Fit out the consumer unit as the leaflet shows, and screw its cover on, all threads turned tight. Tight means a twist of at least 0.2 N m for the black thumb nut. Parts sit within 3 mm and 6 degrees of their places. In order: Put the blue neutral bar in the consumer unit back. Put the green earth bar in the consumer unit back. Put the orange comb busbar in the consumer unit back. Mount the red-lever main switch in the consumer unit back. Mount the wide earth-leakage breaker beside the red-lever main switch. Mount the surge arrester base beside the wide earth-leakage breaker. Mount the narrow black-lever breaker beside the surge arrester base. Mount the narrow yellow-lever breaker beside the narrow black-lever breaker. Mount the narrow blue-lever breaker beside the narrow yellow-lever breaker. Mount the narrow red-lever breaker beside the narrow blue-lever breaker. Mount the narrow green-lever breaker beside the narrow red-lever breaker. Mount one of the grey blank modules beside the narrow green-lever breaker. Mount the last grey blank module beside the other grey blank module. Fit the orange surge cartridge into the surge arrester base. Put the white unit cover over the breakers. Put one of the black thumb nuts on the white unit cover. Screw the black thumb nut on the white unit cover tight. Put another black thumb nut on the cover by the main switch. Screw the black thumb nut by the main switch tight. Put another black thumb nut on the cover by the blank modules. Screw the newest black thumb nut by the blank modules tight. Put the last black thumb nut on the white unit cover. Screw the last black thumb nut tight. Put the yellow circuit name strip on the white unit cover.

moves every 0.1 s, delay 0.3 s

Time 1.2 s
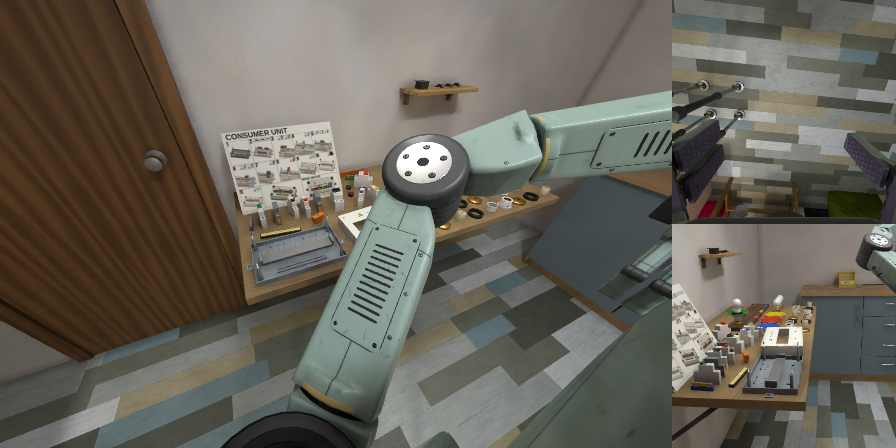C539 R614571303500600500588500548120e528535314 E472539

hold
B501499500
B503495499
B506490498
B509485498
B513480497
B516475496
B518471495
B520468495
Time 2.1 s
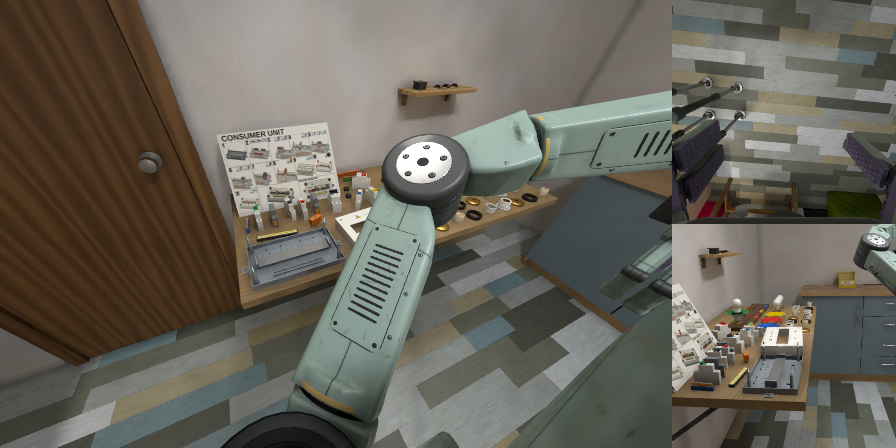C539 R614571303500600500588500548120e529535316 E472539

B521465495
B523462494
B525459493
B526458493
B527456493
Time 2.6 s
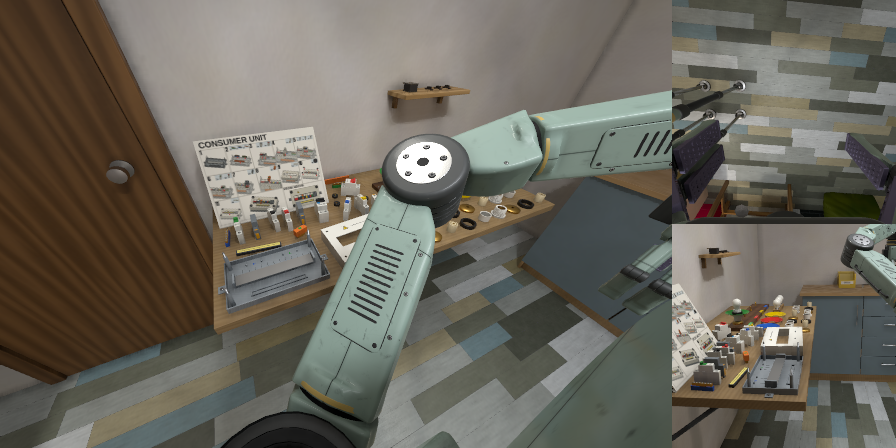C539 R614570303500600500588500548120e529535314 E472539

B528455493
B528455493
B527457493
B526458493
B524460494
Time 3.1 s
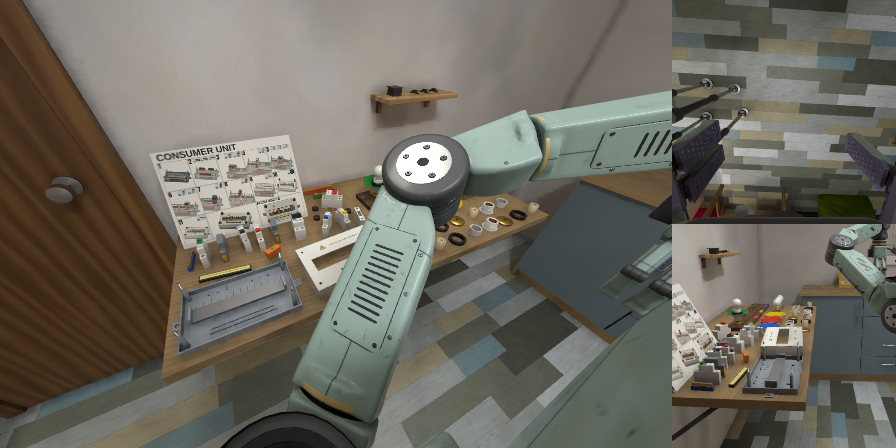C539 R614571303500600500588500548120e530535316 E472539

B524461494
B522465494
B520468495
B517472496
B515476496
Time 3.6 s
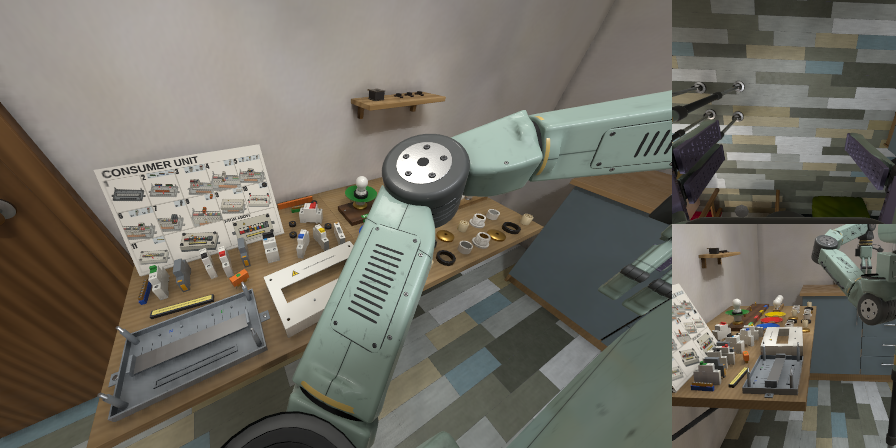C539 R614571303500600500588500548120e530535316 E472539

B512480496
B509485497
B506490499
B503495500
hold
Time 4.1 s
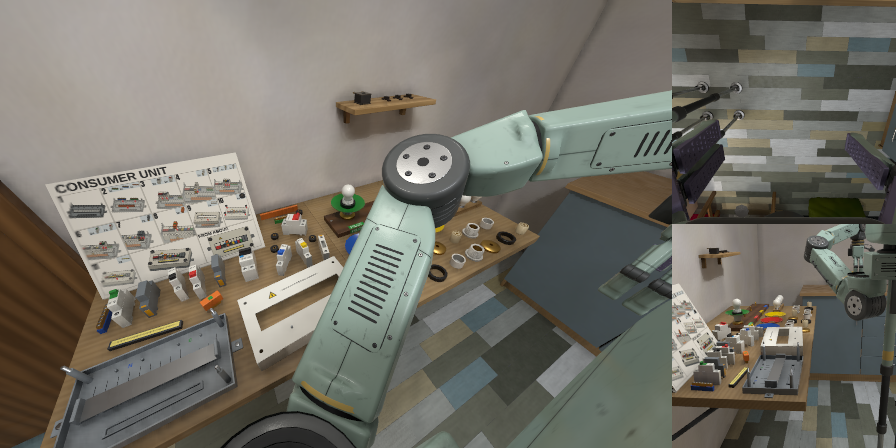C539 R614571303500600500588500548120e528535314 E472539

hold
hold
hold
hold
E512501
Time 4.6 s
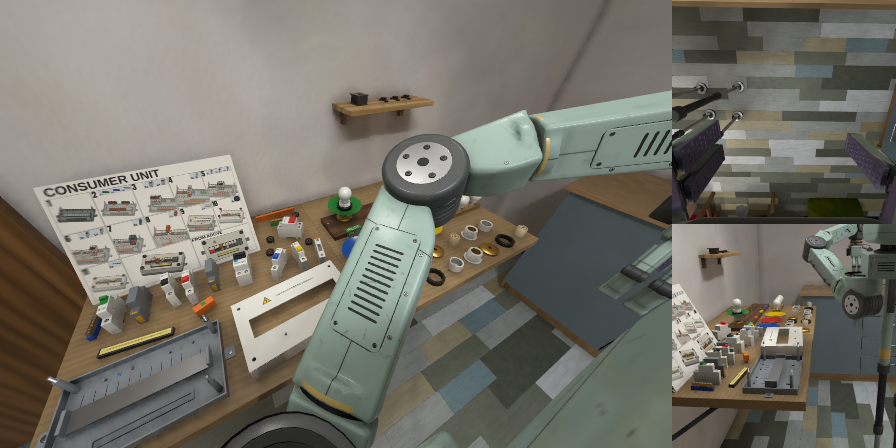C539 R614571303500600500588500548120e528535314 E472539

E538504
E569507
E592510
E595510
E576508
hold
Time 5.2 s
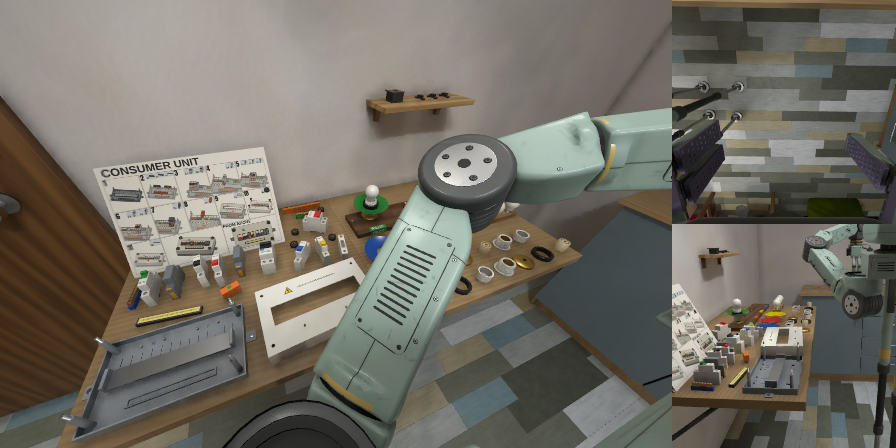C541 R628570276500600500596500527120e547535306 E485540

hold
hold
hold
hold
hold
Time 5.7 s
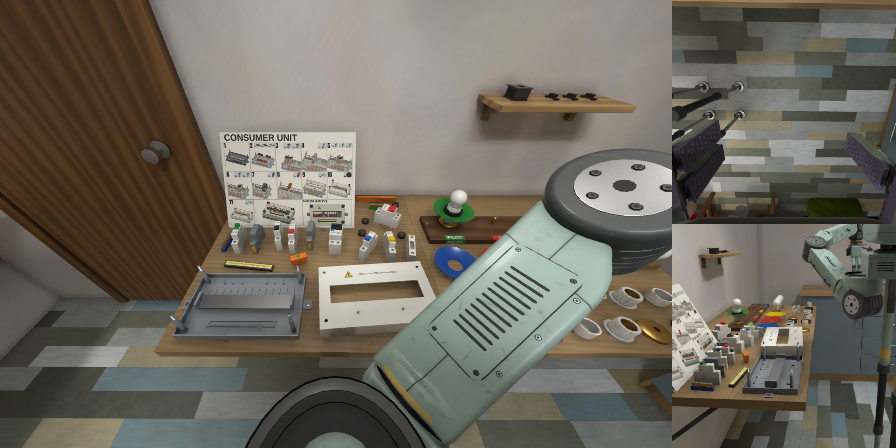C542 R636570241500600500600500501120e565534292 E500542

hold
R487503517
R474505533
R468506541
R468506540
R468507540
R468507541
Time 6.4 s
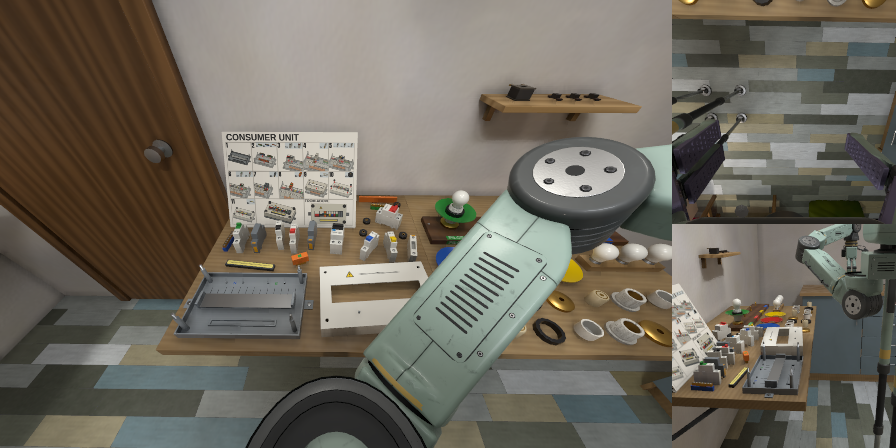C542 R626572254501600500600499501120e556535303 E500542

R468507542
R469507541
R469506540
R468507542
R469506541
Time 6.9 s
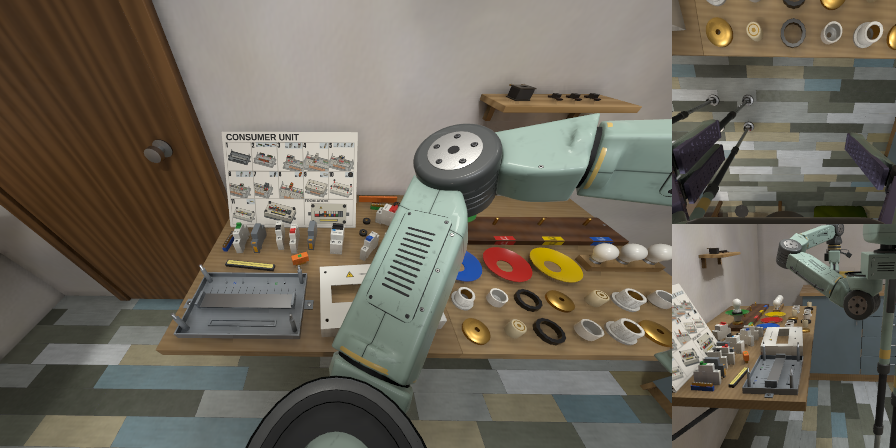C542 R611575273501600500600499500120e536538319 E500542

R469506540
R469506541
R469507541
R470507541
R469507541e456500502
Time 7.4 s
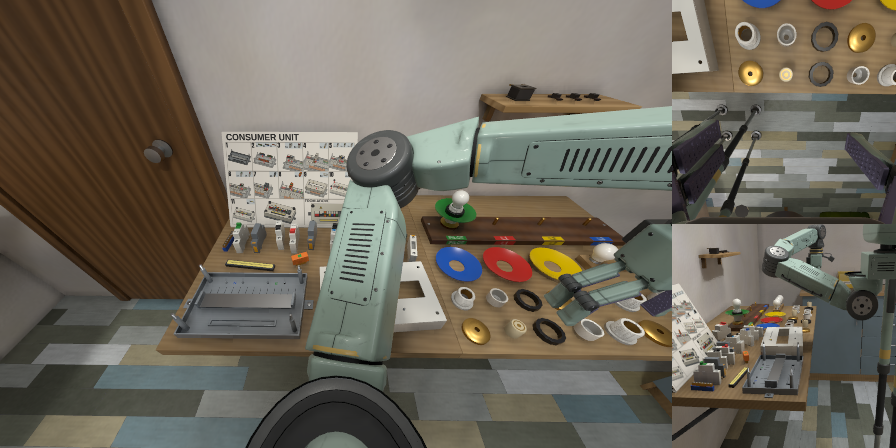C542 R594578295501600500600499501120e515545329 E500542

R468506539
R467506539
R469507538e461502497
R469508539e460495492
R468507540
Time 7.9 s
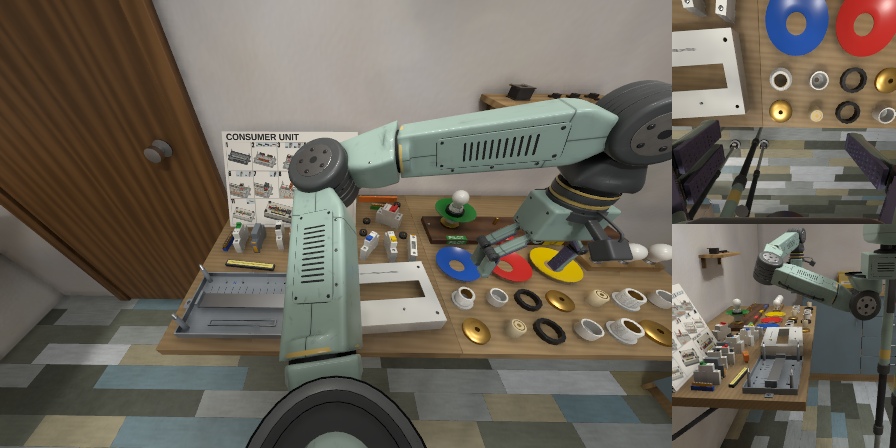C542 R577581316501600500600499500120e493549332 E500542

R469507541e469507495
R470507540e470497490
R470507539
R469506540e477503493
R470508540
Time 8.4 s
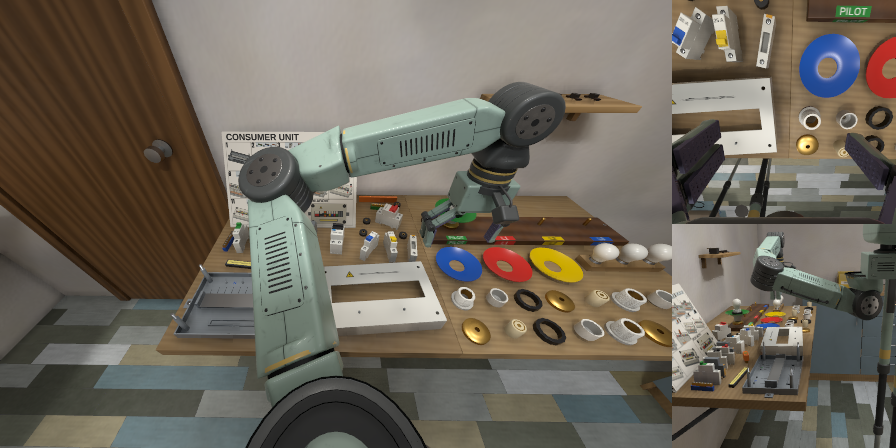C542 R561586337501600499600499500120e474549327 E500542

R470507540
R472505537e487502494
R483502523
R494500509
hold
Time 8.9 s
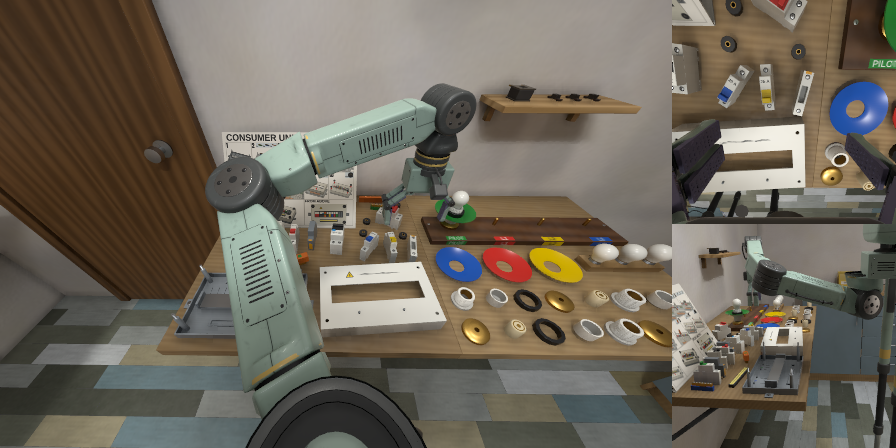C542 R545589357501600499600499500120e464552324 E500542

hold
hold
hold
R484499510505500500500
R468498520509500500500
R460497524511499500500
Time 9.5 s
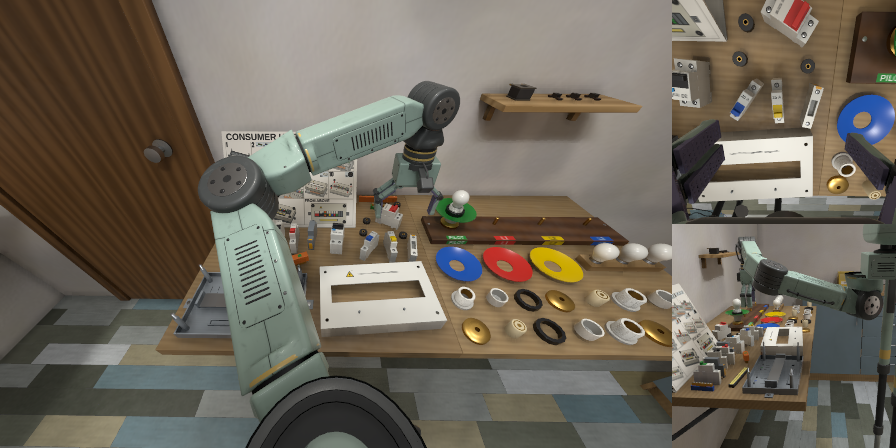C542 R543589360500600500600500501120e463551324 E500542

R460498524511500500500
R461498523511500500500
R461498523511500500500
R461498523511500500500
R461499524511500500500
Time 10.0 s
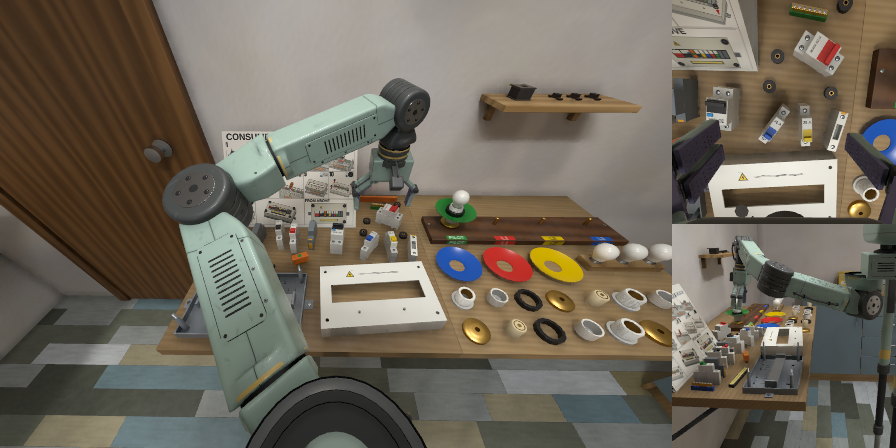C542 R526588370500599516600500501120e449553316 E500542

R461499524512500500500
R461498524512500500500
R461497524512500500500
R465498522510499500500
R477499515507499501500
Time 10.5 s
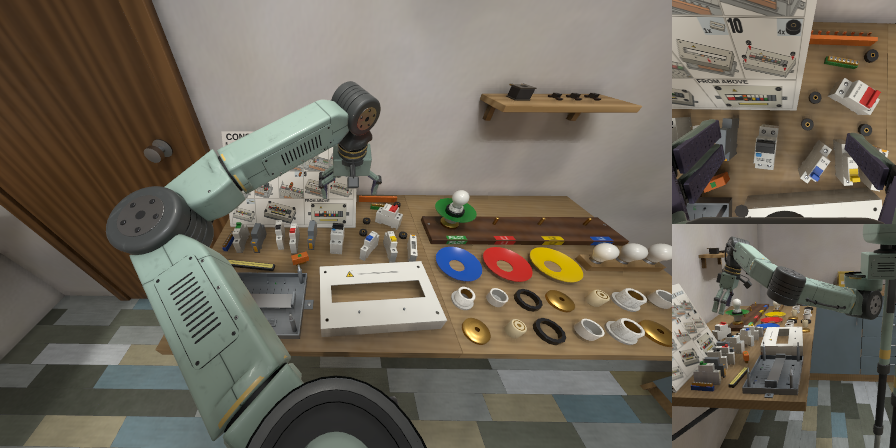C542 R503587384501593538600499500120e436557305 E500542

hold
R500500500
R500500500500500500500
hold
R497500500
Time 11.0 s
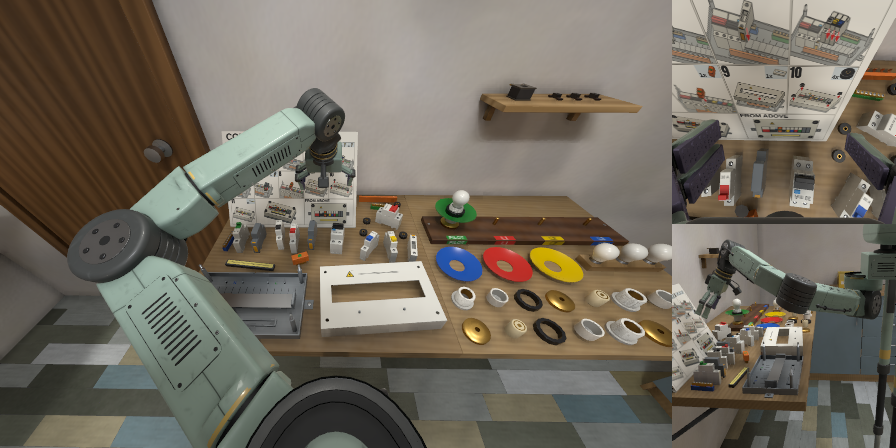C542 R493586390500588547600500501120e431559301 E500542

R480501499
R461501500
R451501501
R450500501
R452501501
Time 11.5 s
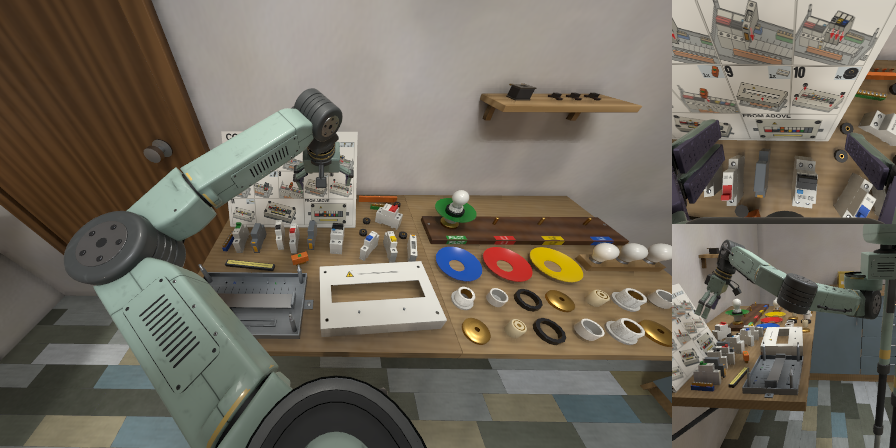C542 R487587390500588547600500501120e428560297 E500542

R450501501
R449501501
R451500501
R470500500
R489500500
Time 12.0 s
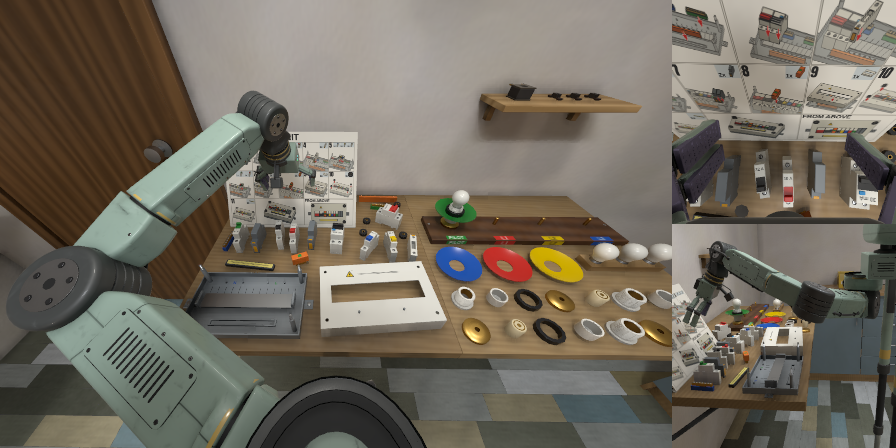C542 R458587390500588547600500501120e421565285 E500542

hold
hold
R501501496498493498500
R501502492496486497500
R501503490495483496500
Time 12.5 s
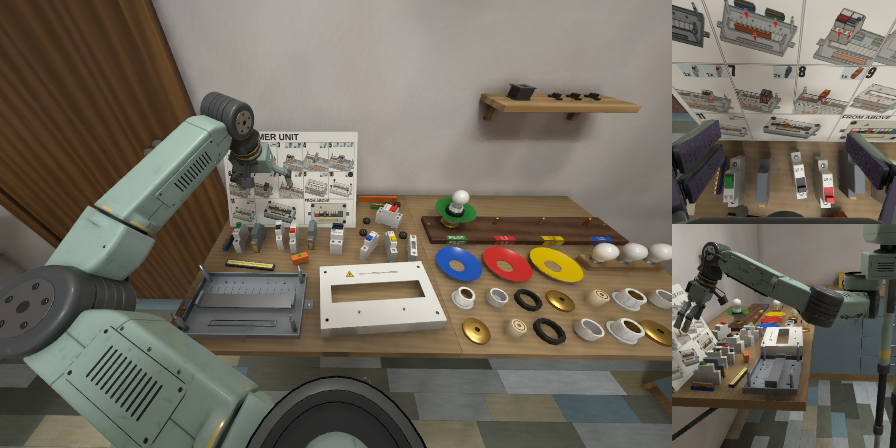C542 R450587390500588547600500501120e419565283 E500542

R501503490495483496500
R500503489495483496500e502497503
R500502489495484496500
R500503490495483496500
R500502490494483496500
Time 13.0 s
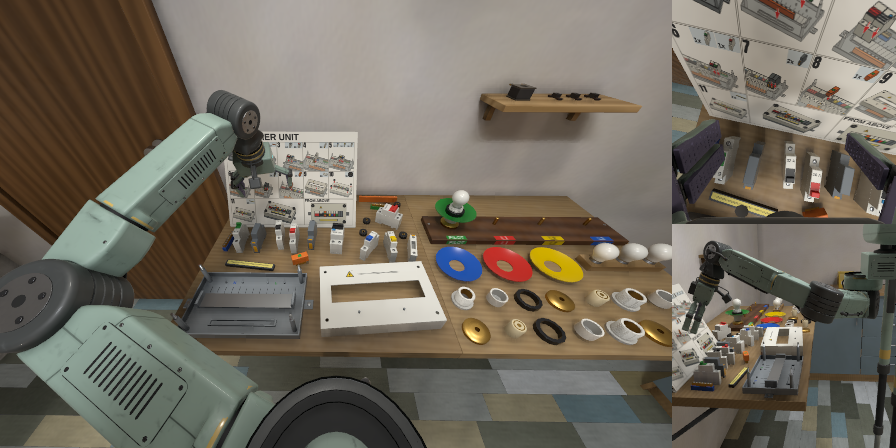C542 R451588385494592539595494529120e420562283 E500542

R501502490494483495500
R501502490495483495500
R500503490495483496500
R500503490495484496500
R500503489495484496500
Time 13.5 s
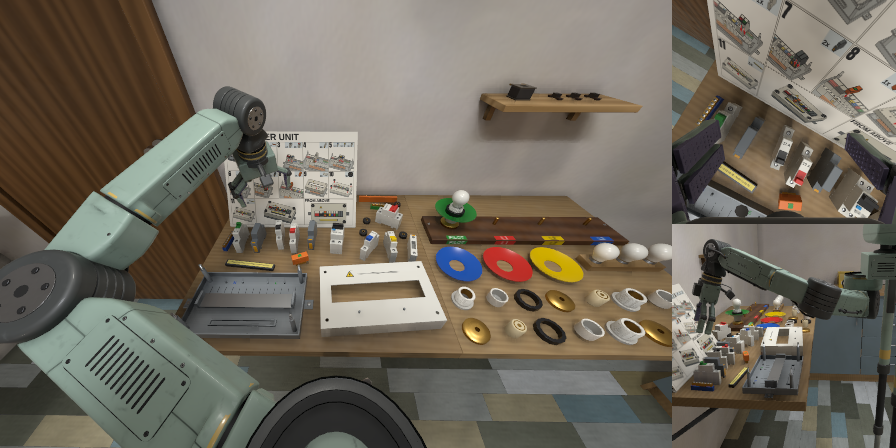C542 R451589380492596528581490558120e421560285 E500542

R500503490495484496500e502490499
R500502490494483496500e503484497
R500502490494483496500
R501502489495483496500
R501503489495483495500
